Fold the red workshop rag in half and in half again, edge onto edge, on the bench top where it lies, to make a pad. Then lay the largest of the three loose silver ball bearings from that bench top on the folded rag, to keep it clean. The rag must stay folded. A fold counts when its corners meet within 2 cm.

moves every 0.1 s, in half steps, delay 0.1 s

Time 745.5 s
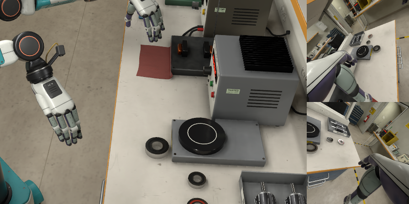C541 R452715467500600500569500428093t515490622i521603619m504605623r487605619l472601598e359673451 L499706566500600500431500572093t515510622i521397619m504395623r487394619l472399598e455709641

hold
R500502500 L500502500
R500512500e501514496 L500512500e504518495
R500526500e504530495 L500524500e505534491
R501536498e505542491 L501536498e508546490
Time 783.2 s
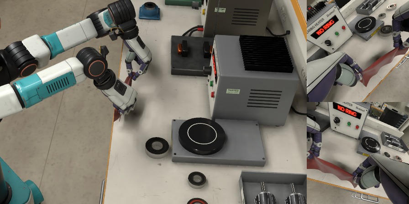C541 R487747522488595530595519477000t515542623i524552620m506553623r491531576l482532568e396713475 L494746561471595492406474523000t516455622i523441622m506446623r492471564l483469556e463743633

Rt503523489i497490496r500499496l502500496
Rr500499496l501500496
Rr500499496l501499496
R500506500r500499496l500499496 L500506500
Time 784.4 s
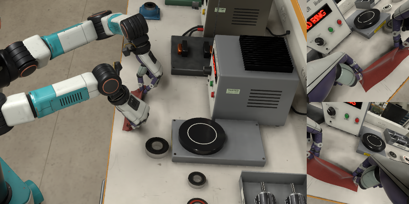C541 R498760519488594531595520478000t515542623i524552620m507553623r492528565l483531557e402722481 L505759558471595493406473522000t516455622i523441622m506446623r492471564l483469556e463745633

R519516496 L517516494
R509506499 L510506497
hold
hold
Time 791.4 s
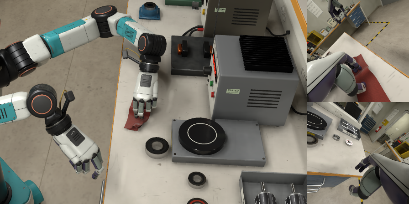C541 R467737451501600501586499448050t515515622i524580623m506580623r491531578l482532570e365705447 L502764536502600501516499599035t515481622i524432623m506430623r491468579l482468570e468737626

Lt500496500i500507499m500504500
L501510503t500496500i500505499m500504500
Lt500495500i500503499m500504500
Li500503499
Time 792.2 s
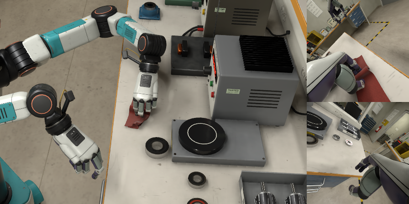C541 R467737451501600501586499448050t515515622i524580623m506580623r491531578l482532570e365705447 L502764536502600501516499599018t515473622i523441622m506439622r491468579l482468570e468737626

Lt500495500i500504499m500504500
L499508502t501495500m500504500
Lt501495500i500501500m500503501
Lt501495500i500501500m500503501
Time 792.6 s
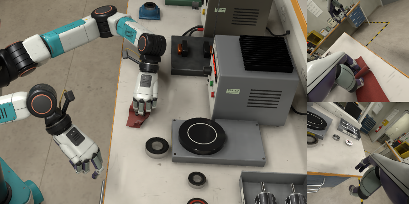C541 R467737451501600501586499448050t515515622i524580623m506580623r491531578l482532570e365705447 L501764536502600501516499599009t514468622i524443622m506444622r491468579l482468570e468737626

Lt501495500i500503499m500504500
Lt501495500i500504499m500504500
L501510503t500494500i500504499m500504500
Lt500499500i500503499m500504500
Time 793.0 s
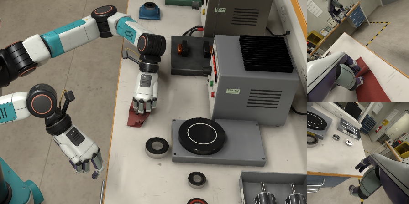C541 R467737451501600500586499448050t515515622i524580623m506580623r491531578l482532570e365705447 L501764536502600501516499599002t515464622i524446621m506448623r491468579l482468570e468737626

Li500505499m500501500
L502510501t501490497i499503499m500504498r500501498l501500500
L501508503t502482494i498506498m499508496r501501496l501501497
Lt503475489i497509496m499511493l501501496
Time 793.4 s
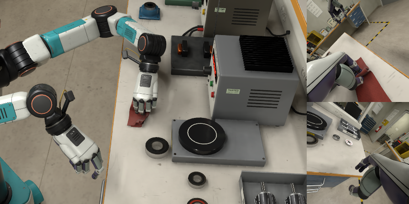C541 R467737451501600501586499448050t515515622i524580623m506580623r491531578l482532570e365705447 L502764536502600501516499599000t515464623i524449620m506450623r491469578l482468570e468737626

Lr500501496l502501496
Lm500512494r500501496l502501496
Lm502510495r500501496l501501496
Lr500501496l501501496
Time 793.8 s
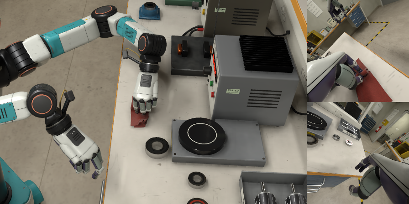C541 R467737451501600501586499448050t515515622i524580623m506580623r491531578l482532570e365705447 L502764536502600501516499599000t515462622i525449620m505451622r492470574l484469564e468737626

Lt502477490r500501496l501501496
Lr500501496
Lr500501496l500500498
L498492499r500501496
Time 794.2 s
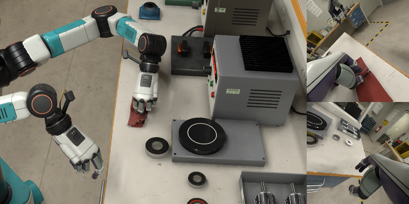C541 R467737451501600500586499448050t515515622i524580623m506580623r491531578l482532570e365705447 L502764536502600501516499599000t517462622i525449620m508450623r492471570l484470560e468737626

L496474499502500501500r500501496l500499499
L497448501509500499500m497512494r500500496l500499499
L497432507519500496500i495510496l500499499
L501428515527500496500r500500497
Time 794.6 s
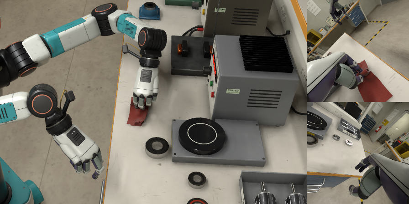C541 R467737451501600500586499448050t515515622i524580623m506580623r491531578l482532570e365705447 L501756536502600506516494599000t517461622i525448620m506450623r492472566l483470557e468733624

L502434522532500495500r500500497
L504450529534500496500
L504464534534498494500r500499498
L504480527530498494500
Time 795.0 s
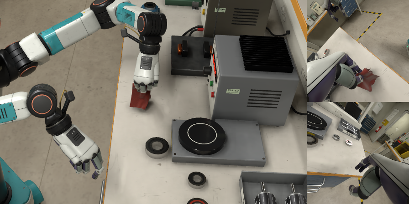C541 R467737451501600500586499448050t515515622i524580623m506580623r491531578l482532570e365705447 L502744543505596529515471594000t516461622i523448620m505451623r492472564l483469557e469721617

L502492518525500497500
L500498511516500498500
L500500504
hold
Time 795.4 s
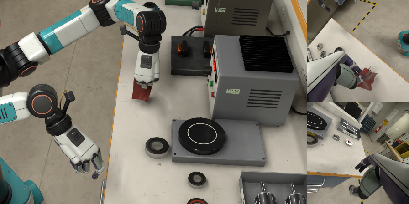C541 R467738451501600501586499448050t515515622i524580623m506580623r491531578l482532570e365705447 L503742547507590543513456589000t516461622i523448620m505451623r492471564l483469557e468716613

hold
hold
hold
L503498503500508500500
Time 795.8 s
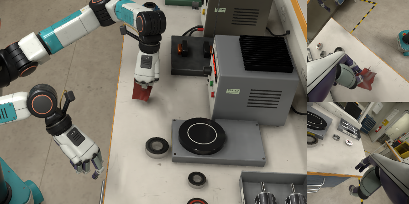C541 R467737451501600501586499448050t515515622i524580623m506580623r491531578l482532570e365705447 L503742547508590543513456589000t516461622i523448620m505451623r492471564l483469557e468716613

L507498505500516500500
L512500507500524500500
L516500508500530500500
L519498512500534500500e505504491
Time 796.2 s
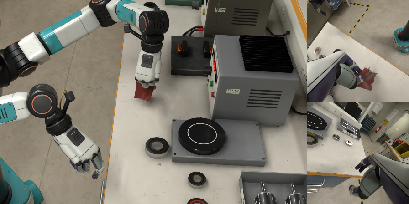C541 R467737451501600501586499448050t515515622i524580623m506580623r491531578l482532570e365705447 L505742548513590542526456586000t516461622i523448620m505451623r492471564l483469557e469716612

L519498512500534500500e506504490
L519498512503534499500i498512495e506504490
L520498510503534499500
L517498511500534500500
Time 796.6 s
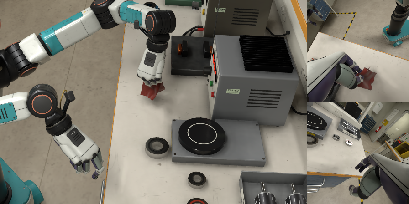C541 R467737451501600500586499448050t515515622i524580623m506580623r491531578l482532570e365705447 L510742550524590537547456576000t516461622i523448620m505451623r492471564l483469557e470716610

L515500510500530500500i497511496
L512500507500522500500
L507498505500514500500
L503498503
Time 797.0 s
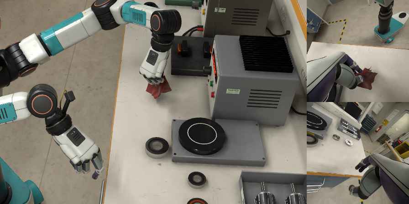C541 R467738451501600501586499448050t515515622i524580623m506580623r491531578l482532570e365705447 L513742551531590532561456566000t516461622i524449620m505451623r492471564l483469557e471716609

hold
hold
hold
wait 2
L493506495
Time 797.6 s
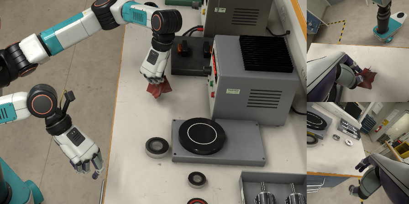C541 R467737451501600501586499448050t515515622i524580623m506580623r491531578l482532570e365705447 L514742552531590531562456565000t516461622i524449620m505451623r492471564l483469557e471716609

L489514489
L481526482
L475536475
L472544472
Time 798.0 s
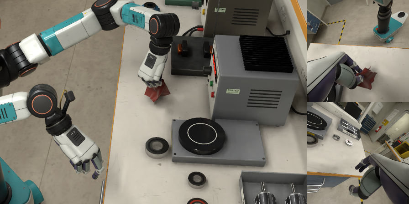C541 R467737451501600501586499448050t515515622i524580623m506580623r491531578l482532570e365705447 L512745549531590531562456565000t516461622i524449620m505451623r492471564l483469557e471717609

L469546469
L467546468
L469544469
L475538475
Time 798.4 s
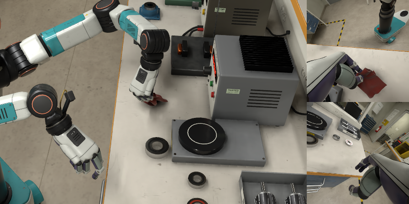C541 R467738451501600501586499448050t515515622i524580623m506580623r491531578l482532570e365705447 L505755543531590532562456565000t516461622i524449620m505451623r492471564l483469557e472720610

L481530482
L487518489
L494510493
hold
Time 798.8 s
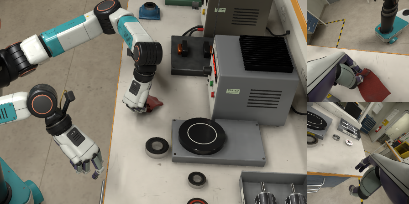C541 R467738451501600501586499448050t515515622i524580623m506580623r491531578l482532570e365705447 L501762538531590532562456565000t516461622i524449620m505451623r492471564l483469557e472721609

L498500499
hold
hold
L506484507
L513468516
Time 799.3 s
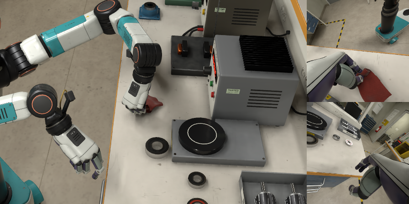C541 R467738451501600501586499448050t515515622i524580623m506580623r491531578l482532570e365705447 L501763538531590531562456565000t516461622i524449620m505451623r492471564l483469557e472721609

L524450526
L533438536
L539434543
L543440549
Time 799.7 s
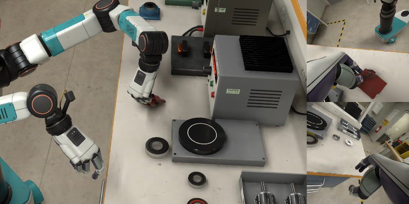C541 R467738451501600501586499448050t515515622i524580623m506580623r491531578l482532570e365705447 L506753543531590531562456565000t516461622i524449620m505451623r492471564l483469557e471719610

L545452550
L546468548
L537482538
L524492526
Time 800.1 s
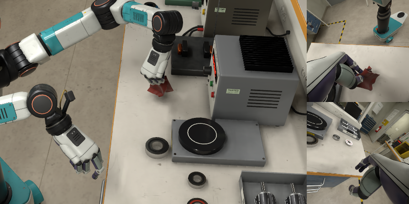C541 R467737451501600501586499448050t515515622i524580623m506580623r491531578l482532570e365705447 L516743553531590531562457565000t516461622i524449620m505451623r492471564l483469557e470716609

L511496515
hold
hold
hold
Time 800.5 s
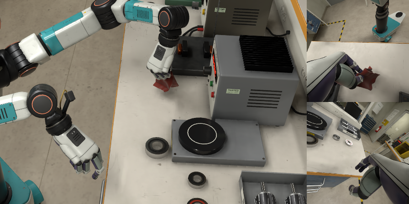C541 R467738451501600501586499448050t515515622i524580623m506580623r491531578l482532570e365705447 L519742557531590531562456565000t516461622i524449620m505451623r492471564l483469557e470716609

hold
hold
hold
hold
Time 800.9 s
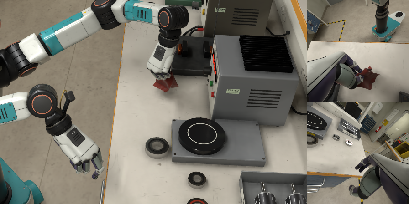C541 R467738451501600501586499448050t515515622i524580623m506580623r491531578l482532570e365705447 L519742557531590531562456565000t516461622i524449620m505451623r492471564l483469557e470716609

hold
hold
hold
hold
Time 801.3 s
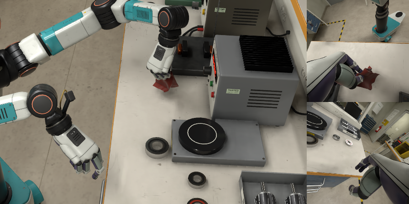C541 R467738451501600501586499448050t515515622i524580623m506580623r491531578l482532570e365705447 L519742557531590531562456565000t516461622i524449620m505451623r492471564l483469557e470716609

hold
hold
L492498499500488500500e503510503
L481498499500474500500e499512513
L472498500500458500500
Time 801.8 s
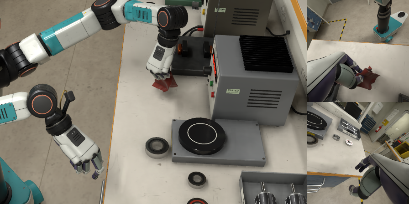C541 R467738451501600501586499448050t515515622i524580623m506580623r491531578l482532570e365705447 L518742557529590533558456569000t516461622i524449620m505451623r492471564l483469557e471717609

L464496499500446500500
L458498497498440499500
L458498497498438499500
L458496499499436502500
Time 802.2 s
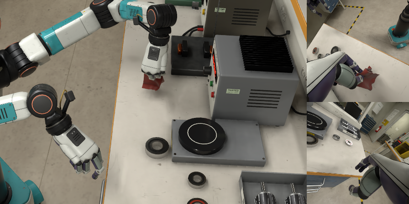C541 R467737451501600501586499448050t515515622i524580623m506580623r491531578l482532570e365705447 L509741557514590542526456586000t516461622i524449620m505451623r492471564l483469557e469719615

L458496497499436502500
L458498497500436500500
L456498496500436500500
L456498496497436501500
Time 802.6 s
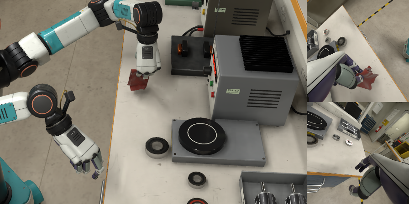C541 R467738451501600501586499448050t515515622i524580623m506580623r491531578l482532570e365705447 L500741556493590543483456588000t516461622i524449620m505451623r492471564l483469557e467721621

L458498497497436501500
L459500495500436500500
L457502494500438500500e498512510
L457502494500438500500
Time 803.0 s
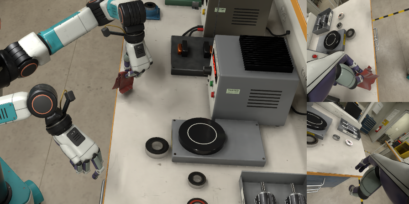C541 R467737451501600501586499448050t515515622i524580623m506580623r491531578l482532570e365705447 L490741555474590534444457571000t516461622i524449620m505451623r492471564l483469557e465723625

L458506497499436502500
L459508495499436502500
L459510495500436500500
L461516496500436500500
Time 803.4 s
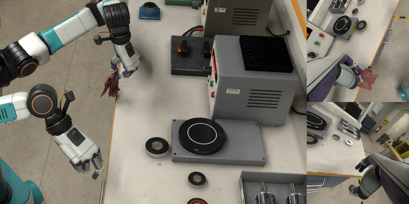C541 R467738451501600501586499448050t515515622i524580623m506580623r491531578l482532570e365705447 L480743553461590518418457537000t516461622i524449620m505451623r492471564l483469557e464725627

L464522494499440502500
L470530495497456501500
L476534495500476500500
L484536496500490500500
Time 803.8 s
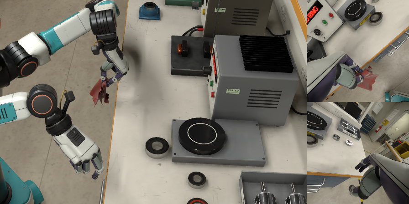C541 R467738451501600501586499448050t515515622i524580623m506580623r491531578l482532570e365705447 L473749551457590502410457505000t516461622i524449620m505451623r492471564l483469557e464726628

L493534495
L499526497
L500518500
hold
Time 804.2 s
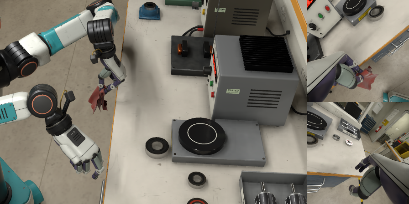C541 R467738451501600501586499448050t515515622i524580623m506580623r491531578l482532570e365705447 L472755551457590501410457502000t516461622i524449620m505451623r492471564l483469557e464729629

hold
hold
hold
hold
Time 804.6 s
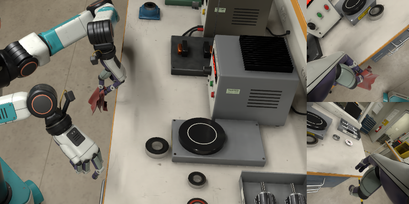C541 R467738451501600501586499448050t515515622i524580623m506580623r491531578l482532570e365705447 L472756551457590501410457502000t516461622i524449620m505451623r492471564l483469557e464730629

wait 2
L508504501
L519506501
L532508500
L541506499
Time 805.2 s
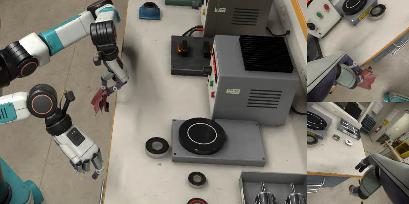C541 R467738451501600501586499448050t515515622i524580623m506580623r491531578l482532570e365705447 L475757551457590501410457502000t516461622i524449620m505451623r492471564l483469557e464731629

L549506500
L552508499
L554508499
L554504499e507496488
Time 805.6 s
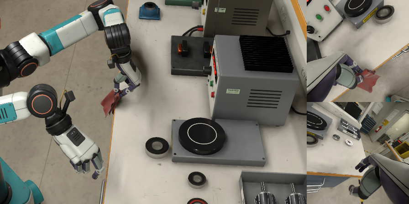C541 R467738451501600500586499448050t515515622i524580623m506580623r491531578l482532570e365705447 L486759550456590501410456502000t516461622i524449620m505451623r492471564l483469557e465730628

L554504499e507496488
L554506499
L554506499
L552508499
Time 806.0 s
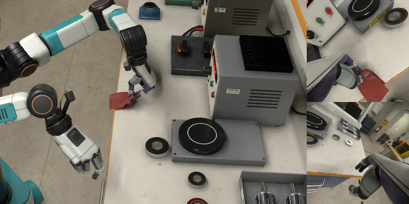C541 R467738451501600501586499448050t515515622i524580623m506580623r491531578l482532570e365705447 L498760550456590501410456502000t516461622i524449620m505451623r492471564l483469557e466728625

L549508500
L545508500
L534506500
L524502499
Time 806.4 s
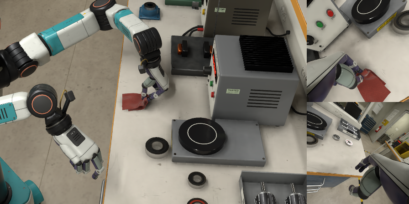C541 R467737451501600500586499448050t515515622i524580623m506580623r491531578l482532570e365705447 L508762550456590501410456502000t516461622i524449620m505451623r492471564l483469557e467726622

L513500501
hold
hold
hold
Lt502480491i497508497m500509495r499500500l500500502
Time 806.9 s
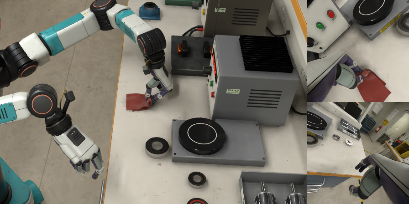C541 R467738451501600501586499448050t515515622i524580623m506580623r491531578l482532570e365705447 L511762550457590501410457502000t516461622i524449620m505451623r492471564l483469557e468725621

Lt501492496i499499500m501498498r499500504l501501505
Lt500506499i500488502m502486499r499499509l500500509
Lt500511500i500485503m501483501r500499507l499498512
Lt499514501i499486502m502484500l499498509
Lt499508501i500493500m501493500r500499503
